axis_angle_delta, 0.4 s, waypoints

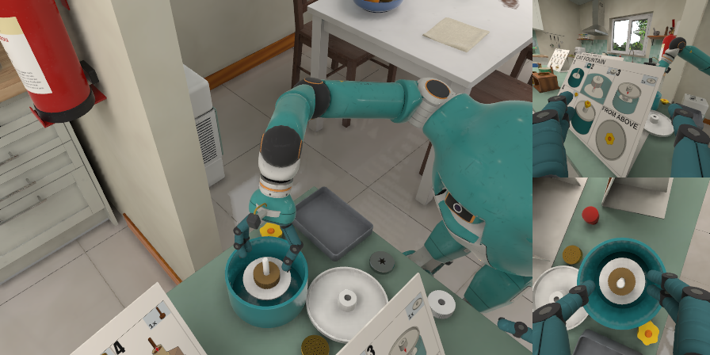R 645 -2 996, 28 26 -92, 65 -76 -2, 72, tips 0 -45 146, 12 44 147, -12 44 147. L 421 377 1079, 80 -59 -7, -59 -81 5, 126, tips 0 75 145, 12 -74 147, -12 -74 147. Base. Camera 799 454 1743, -23 -64 -73, -92 39 -5

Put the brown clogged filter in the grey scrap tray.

right position: 0.0 0.0 -5.6; rotation: 0.41 0.81 0.41 0.1; gripper: 7.2; index: 0.0 0.0 0.0; middle: 0.0 0.0 0.0
base: 0.0 0.0 0.0
